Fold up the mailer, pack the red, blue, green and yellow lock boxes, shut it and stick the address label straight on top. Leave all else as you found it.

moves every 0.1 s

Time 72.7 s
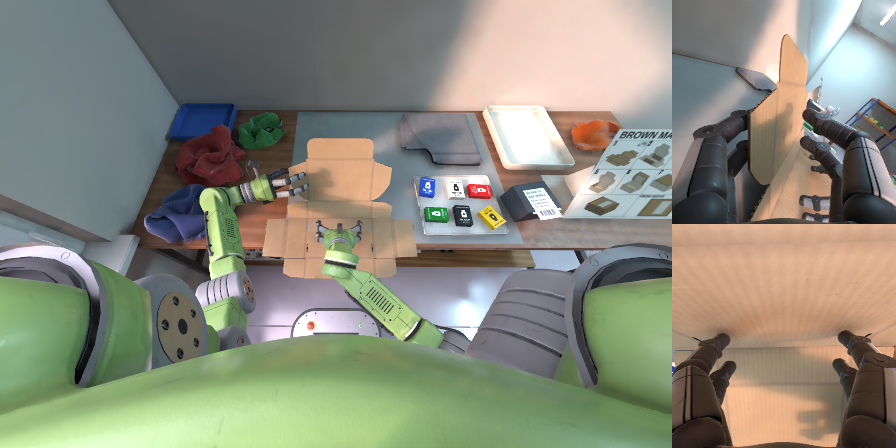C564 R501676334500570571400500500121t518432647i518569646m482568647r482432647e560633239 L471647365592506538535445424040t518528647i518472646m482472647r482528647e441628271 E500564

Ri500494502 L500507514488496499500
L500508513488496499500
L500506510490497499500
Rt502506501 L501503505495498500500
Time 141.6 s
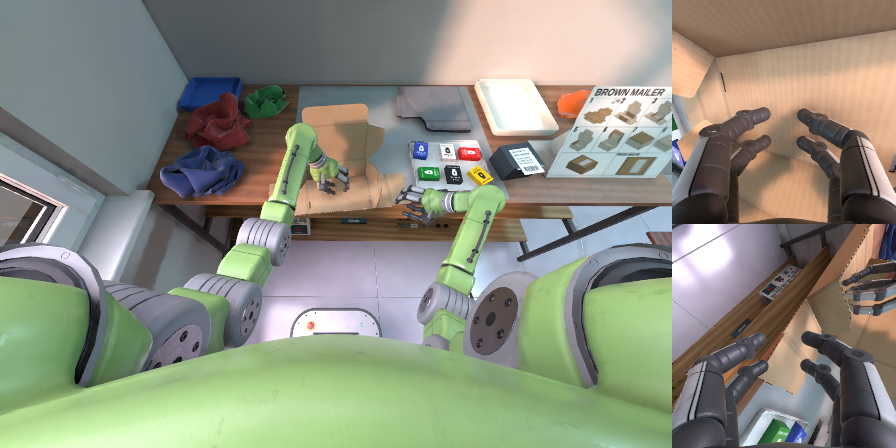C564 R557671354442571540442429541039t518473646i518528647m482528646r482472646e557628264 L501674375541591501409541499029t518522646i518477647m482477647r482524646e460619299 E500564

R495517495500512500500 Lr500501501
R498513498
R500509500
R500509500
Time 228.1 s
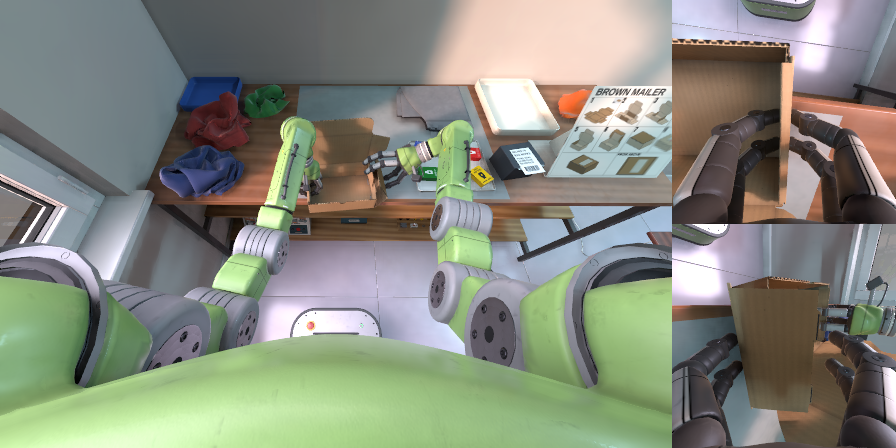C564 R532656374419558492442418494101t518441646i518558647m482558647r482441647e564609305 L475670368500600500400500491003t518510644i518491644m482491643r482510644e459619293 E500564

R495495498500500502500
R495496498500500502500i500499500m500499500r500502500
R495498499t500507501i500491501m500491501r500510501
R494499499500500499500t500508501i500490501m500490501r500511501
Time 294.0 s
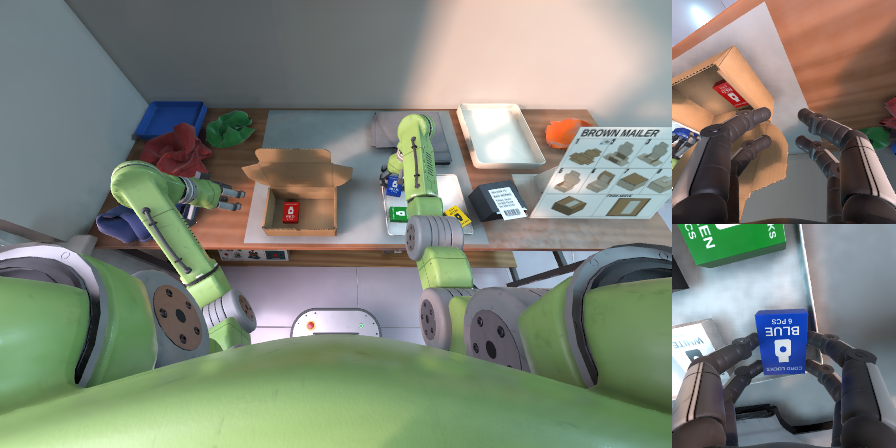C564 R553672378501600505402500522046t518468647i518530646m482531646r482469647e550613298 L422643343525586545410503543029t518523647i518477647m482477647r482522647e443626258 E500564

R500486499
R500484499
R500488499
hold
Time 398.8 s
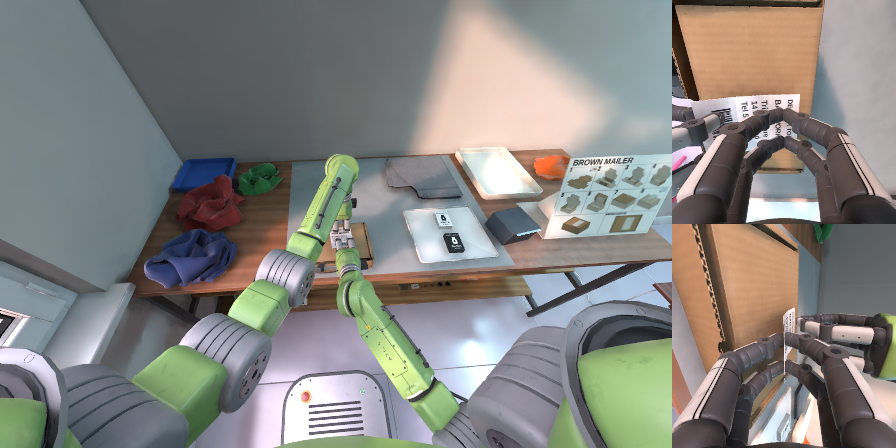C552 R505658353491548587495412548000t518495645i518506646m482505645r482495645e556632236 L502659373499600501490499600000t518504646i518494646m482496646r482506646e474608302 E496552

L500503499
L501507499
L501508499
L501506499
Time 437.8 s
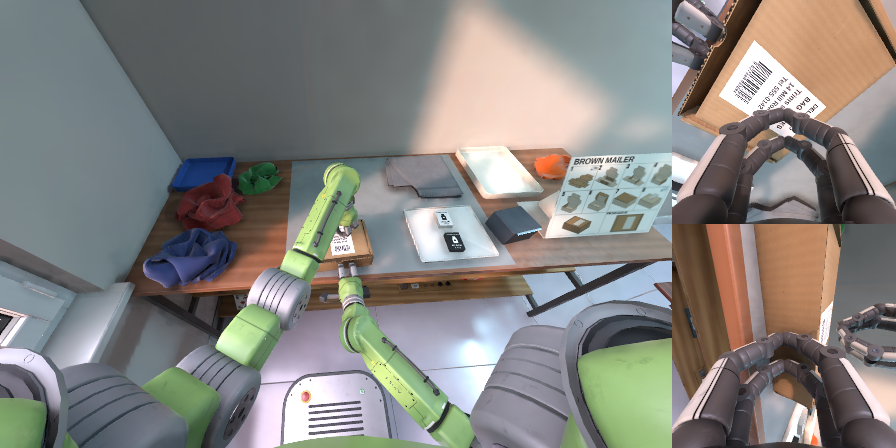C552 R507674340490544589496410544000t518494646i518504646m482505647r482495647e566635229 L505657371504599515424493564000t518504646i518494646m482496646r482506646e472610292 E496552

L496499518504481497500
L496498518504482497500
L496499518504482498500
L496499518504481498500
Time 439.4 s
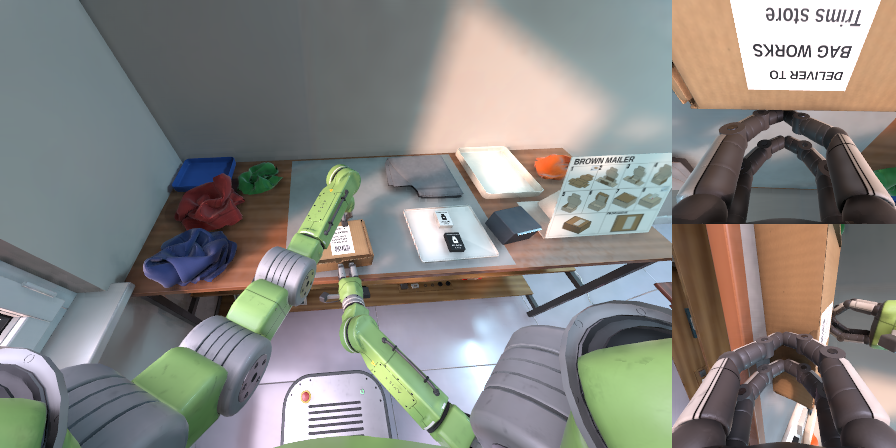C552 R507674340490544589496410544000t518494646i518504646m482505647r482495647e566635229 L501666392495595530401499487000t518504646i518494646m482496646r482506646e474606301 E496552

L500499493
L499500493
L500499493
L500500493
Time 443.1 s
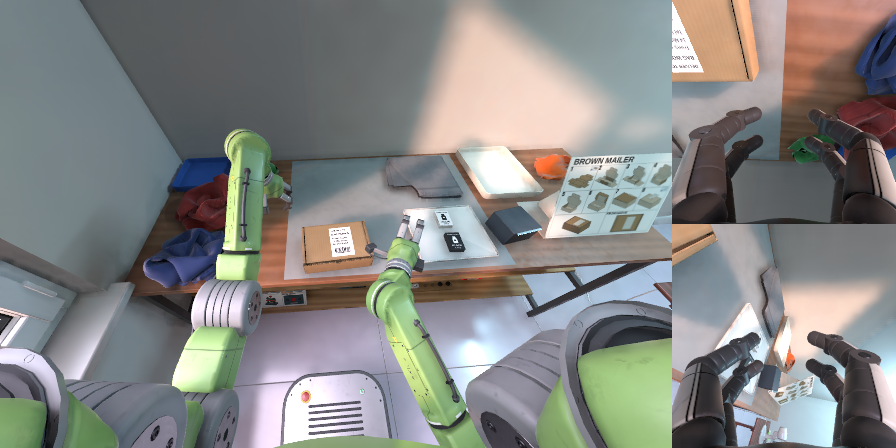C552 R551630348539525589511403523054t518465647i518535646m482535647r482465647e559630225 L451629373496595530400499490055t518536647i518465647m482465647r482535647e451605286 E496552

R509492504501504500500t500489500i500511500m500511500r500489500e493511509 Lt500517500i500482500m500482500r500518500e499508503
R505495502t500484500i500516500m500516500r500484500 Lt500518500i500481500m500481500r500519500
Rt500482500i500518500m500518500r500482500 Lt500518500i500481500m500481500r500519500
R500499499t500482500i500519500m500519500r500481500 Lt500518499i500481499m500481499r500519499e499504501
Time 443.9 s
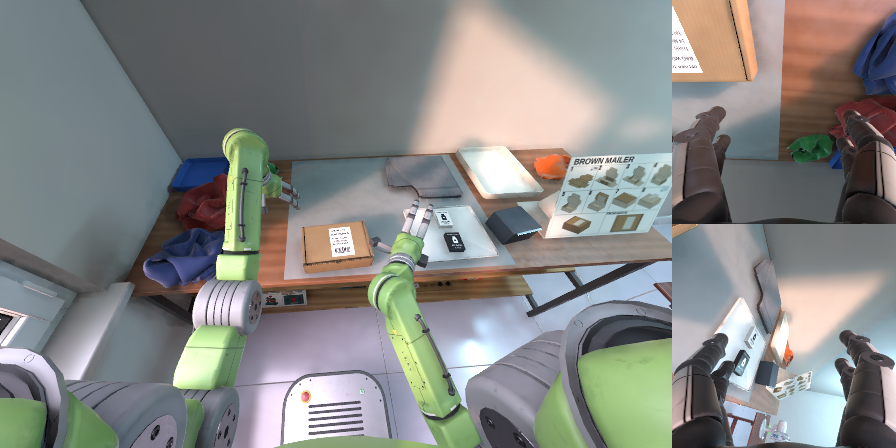C552 R553628349542525587512403522126t518428647i518573647m482573647r482427647e557633227 L450629373496595530401499490126t518575646i518426646m482426646r482574646e451607287 E496552

hold
hold
hold
hold
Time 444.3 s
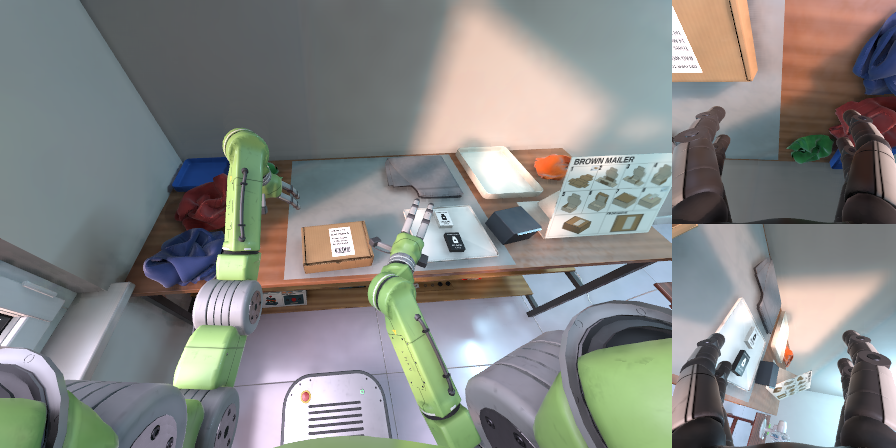C552 R553628349542525587512403522126t519425647i518574647m482574647r482426646e557633227 L450629373496595530401499490126t518574646i518426646m482426646r482574646e451607286 E496552

hold
hold
hold
hold
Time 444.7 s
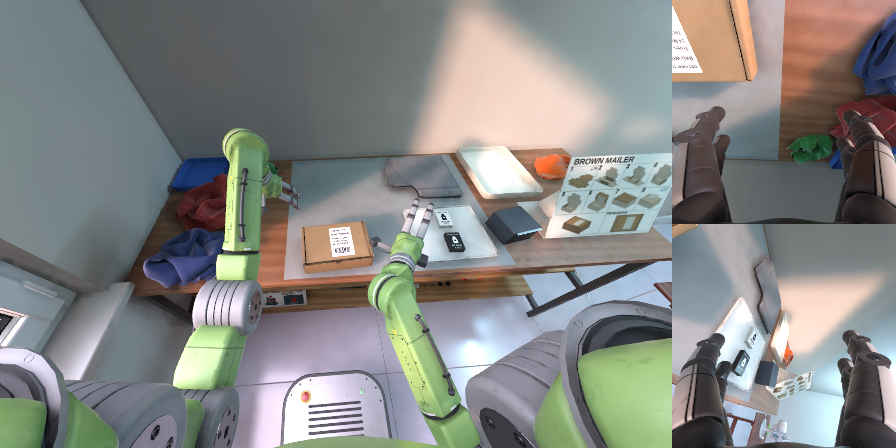C552 R553628349542525587512403522126t518425647i518574647m482574647r482426646e557633227 L450629373496595530401499490126t518574646i518426646m482426646r482574646e451607287 E496552

hold
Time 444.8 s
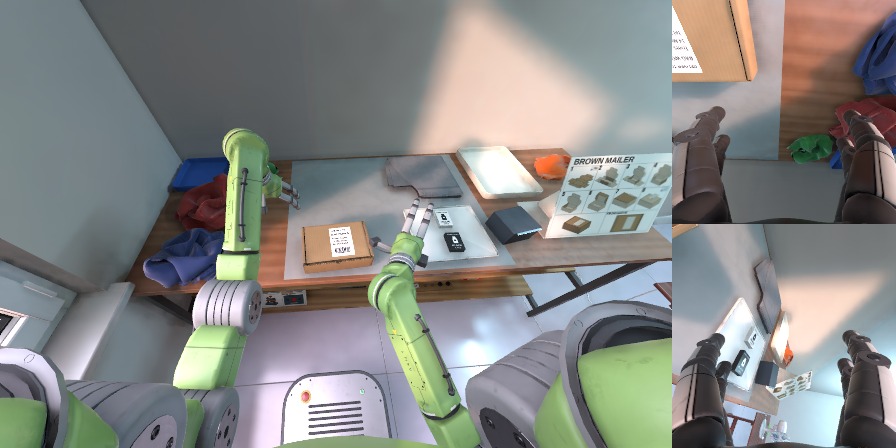C552 R553628349542525587512403522126t518425647i518574647m482574647r482426646e557633227 L450629373496595530401499490126t518574646i518426646m482426646r482574646e451607286 E496552

hold
hold
hold
hold
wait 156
done
